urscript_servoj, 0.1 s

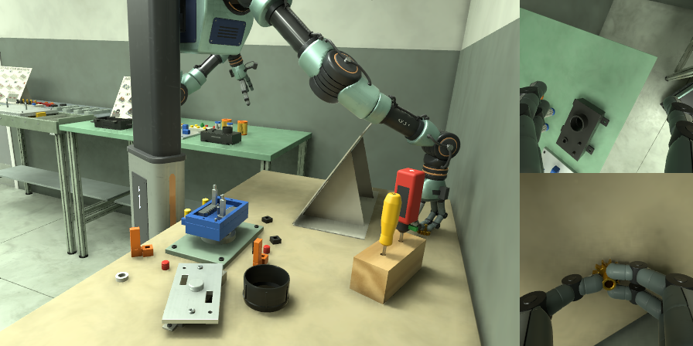R joints 6 47 43 54 -65 -22, 332 -658 12, -1 0 -100, 97 -24 -1, 2, tips 0 -11 129, 12 8 130, -12 8 130. L joints 1 10 134 10 -105 53, 462 259 283, 47 0 -88, -62 -71 -33, 126, tips 0 75 145, 12 -74 147, -12 -74 147. Torso joints 880. Base. Camera -616 -1052 418, 64 72 -28, 75 -65 5
servoj([0.0986, 0.8282, 0.7560, 0.9407, -1.1404, -0.3892]) # right
rq_move(251) # right
set_thumb([0.000, -0.011, 0.129]) # right
set_index([0.012, 0.008, 0.130]) # right
set_middle([-0.012, 0.008, 0.130]) # right
servoj([0.0103, 0.1791, 2.3312, 0.1658, -1.8404, 0.9188]) # left
rq_move(0) # left
set_thumb([0.000, 0.075, 0.145]) # left
set_index([0.012, -0.074, 0.147]) # left
set_middle([-0.012, -0.074, 0.147]) # left
set_torso([0.880])
set_base([0.000, 0.000, 0.0000])

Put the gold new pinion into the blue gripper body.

servoj([0.0874, 0.8358, 0.7741, 0.9478, -1.1466, -0.3795]) # right
rq_move(255) # right
set_thumb([0.000, -0.007, 0.127]) # right
set_index([0.012, 0.004, 0.129]) # right
set_middle([-0.012, 0.003, 0.128]) # right
